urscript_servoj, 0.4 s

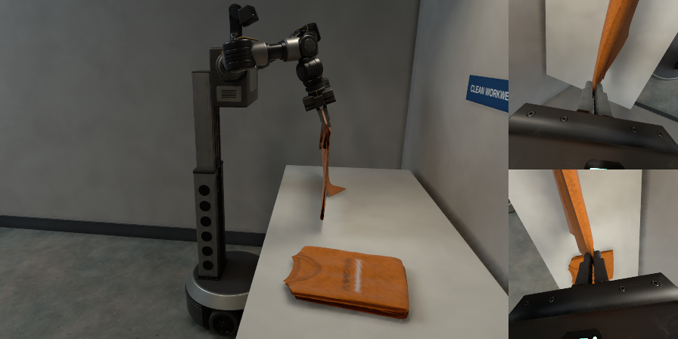R joints 120 76 -111 111 -78 -2 34, 485 -516 436, 34 0 -94, 94 0 34, 6. L joints 117 15 -110 122 -71 -4 105, 495 112 436, 34 0 -94, -94 0 -34, 6. Torso joints 945. Base. Camera 418 -1893 684, -14 94 -30, 99 15 -1
servoj([2.0929, 1.3265, -1.9400, 1.9286, -1.3694, -0.0285, 0.5901]) # right
rq_move(242) # right
servoj([2.0419, 0.2607, -1.9170, 2.1329, -1.2394, -0.0624, 1.8372]) # left
rq_move(242) # left
set_torso([0.945])
set_base([0.000, 0.000, 0.0000])

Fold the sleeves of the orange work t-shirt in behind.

servoj([2.3141, 1.3142, -2.0646, 1.9498, -1.4195, 0.0420, 0.6137]) # right
rq_move(238) # right
servoj([2.1802, 0.2581, -1.9392, 2.1599, -1.1893, 0.0306, 1.8611]) # left
rq_move(239) # left
